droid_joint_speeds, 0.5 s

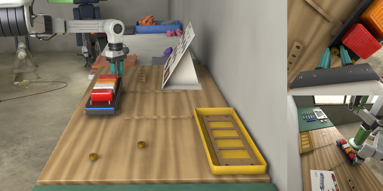R joints -112 78 91 69 -79 -84 -106, 490 551 74, 0 0 -100, -52 -86 0, 32. Torso joints 474. Base. Camera 937 -939 533, -20 92 -35, 98 20 -3

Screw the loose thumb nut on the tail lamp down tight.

[0.00, -0.04, -0.06, 0.00, 0.05, -0.04, -1.14, 1.00, -0.001, 0.000, 0.000, 0.000]
